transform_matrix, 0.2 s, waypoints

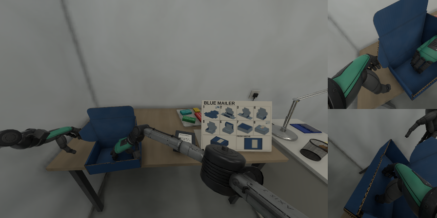R 561 157 767, 17 2 -99, -4 100 1, 72, tips 10 6 124, 21 95 125, 4 91 125, -12 93 122, -28 94 107. L 562 351 884, 12 -31 -94, -98 12 -17, 62, tips 15 -9 124, 20 -88 125, 4 -84 125, -12 -85 122, -27 -87 110. Base. Camera 160 -9 1290, 86 -9 -50, -9 -100 2
right matrix: -0.985 -0.044 0.168 0.561 -0.042 0.999 0.017 0.157 -0.168 0.010 -0.986 0.767; gripper: 0.072; thumb: 0.010 0.006 0.124; index: 0.021 0.095 0.125; middle: 0.004 0.091 0.125; ring: -0.012 0.093 0.122; little: -0.028 0.094 0.107
left matrix: -0.165 -0.979 0.123 0.562 -0.944 0.121 -0.307 0.351 0.285 -0.166 -0.944 0.884; gripper: 0.062; thumb: 0.015 -0.009 0.124; index: 0.020 -0.088 0.125; middle: 0.004 -0.084 0.125; ring: -0.012 -0.085 0.122; little: -0.027 -0.087 0.110
base: 0.000 0.000 0.000

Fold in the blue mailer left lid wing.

right matrix: -0.987 -0.037 0.158 0.563 -0.035 0.999 0.018 0.148 -0.159 0.012 -0.987 0.747; gripper: 0.073; thumb: 0.015 0.004 0.124; index: 0.021 0.091 0.125
left matrix: -0.171 -0.977 0.130 0.569 -0.942 0.123 -0.313 0.321 0.289 -0.176 -0.941 0.884; gripper: 0.060; index: 0.021 -0.083 0.125
